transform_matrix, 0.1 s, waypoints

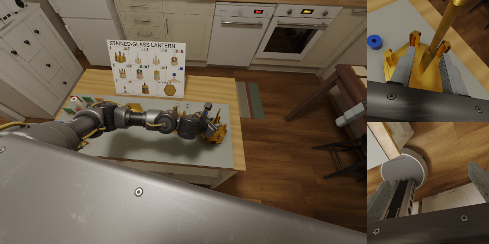R 404 -377 398, 0 0 -100, 0 -100 0, 110. L 498 -34 116, 61 -48 -63, -62 -79 0, 36. Base. Head 15 59. Camera 116 17 717, 49 13 -86, 26 -97 0
right matrix: 1.000 -0.001 0.000 0.404 -0.001 -1.000 -0.001 -0.377 0.000 0.001 -1.000 0.398; gripper: 0.110
left matrix: 0.497 -0.617 0.611 0.498 -0.385 -0.787 -0.482 -0.034 0.778 0.004 -0.629 0.116; gripper: 0.036
base: 0.000 0.000 0.000
head: 0.260 1.033

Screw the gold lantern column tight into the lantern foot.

left matrix: 0.549 -0.587 0.595 0.498 -0.392 -0.809 -0.438 -0.033 0.739 0.007 -0.674 0.120; gripper: 0.037
head: 0.258 1.033
